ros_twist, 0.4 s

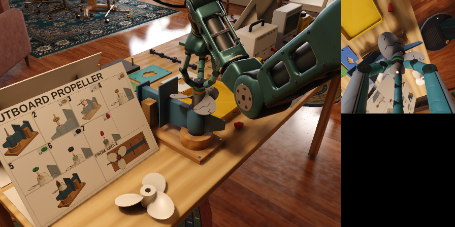R 492 -312 239, 0 0 -100, -39 92 0, 30, tips 0 -25 152, 19 11 151, -20 11 152. Base. Camera 125 440 674, 44 -71 -55, -85 -53 0

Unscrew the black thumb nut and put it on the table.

twist: {linear: {x: -0.001, y: -0.001, z: 0.008}, angular: {x: 0.00, y: 0.00, z: 0.00}}
gripper: {position: 0.015}
thumb: {thumb_x: 0.000, thumb_y: 0.000, thumb_z: 0.000}
index: {index_x: 0.000, index_y: 0.000, index_z: 0.000}
middle: {middle_x: 0.000, middle_y: 0.000, middle_z: 0.000}
cmd_vel: {linear: {x: 0.000, y: 0.000}, angular: {z: 0.000}}
